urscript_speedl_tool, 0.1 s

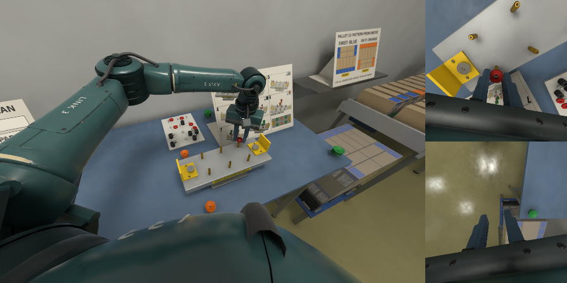R 480 178 165, 0 100 0, -58 0 82, 29. L 102 370 375, 0 100 -1, -92 0 38, 22. Base. Head 15 46. Camera 1339, 0 72 69, 100 0 0

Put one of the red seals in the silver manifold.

speedl(in_tool([0.000, 0.000, 0.000, 0.00, 0.00, 0.00]), a=5) # right
rq_move(188) # right
speedl(in_tool([-0.003, -0.002, 0.019, 0.00, 0.00, 0.00]), a=5) # left
rq_move(255) # left
set_base([0.000, 0.000, 0.00])
set_head([0.00, 0.00])
